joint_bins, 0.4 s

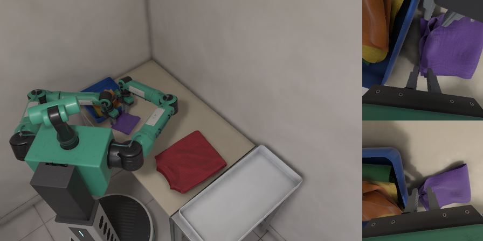R joints 80 20 -95 77 -81 81 90, 611 -47 41, -25 12 -96, -56 -82 4, 21. L joints 75 21 -92 101 -104 84 -127, 514 9 36, -2 -3 -100, -46 -89 4, 20. Torso joints 641. Base. Camera -599 -552 1543, 61 7 -79, 11 -99 0

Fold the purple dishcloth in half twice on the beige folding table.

131 134 130 137 129 128 128 71 133 126 129 133 130 133 128 71 128 128 128 128
